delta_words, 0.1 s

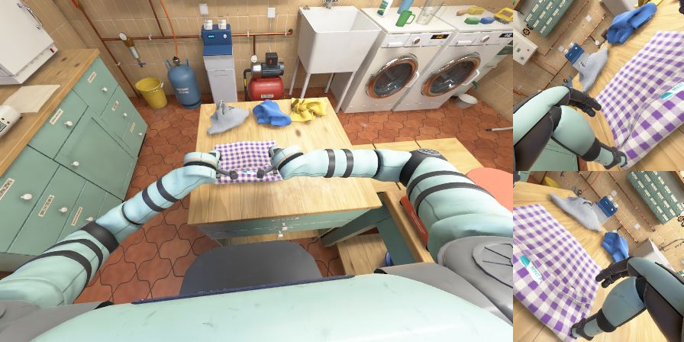R 65 520 357, -1 100 9, -10 -9 99, 66, tips 13 -1 105, 18 78 106, 3 78 105. L -133 517 337, -1 100 8, 10 8 -99, 66, tips 13 0 105, 18 -79 105, 3 -79 105. Base. Head -6 54. Camera 1425, 1 85 53, 100 -1 0

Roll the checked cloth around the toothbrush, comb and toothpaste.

R left 4 down 3 tipnear 1 tipleft 2 open 1t500500500i500501500m500500500 L right 4 down 3 away 1 tipright 1 open 1t500500500i500500500m500500500
